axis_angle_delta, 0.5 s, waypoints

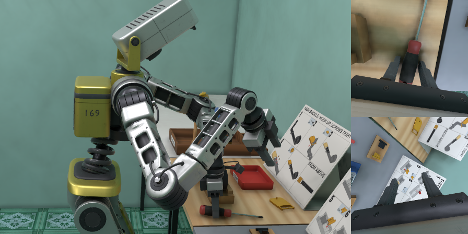R 422 -349 1079, 58 29 -76, 44 67 59, 56. L 325 -161 817, 12 -2 -99, -17 -99 0, 43. Base. Camera -74 -1634 1528, 16 95 -26, 99 -15 6

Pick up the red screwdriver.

right position: 0.0 0.0 0.0
left position: 0.0 0.0 -0.5; rotation: -0.17 0.01 -0.98 0.5; gripper: 2.9
base: 0.0 0.0 0.0
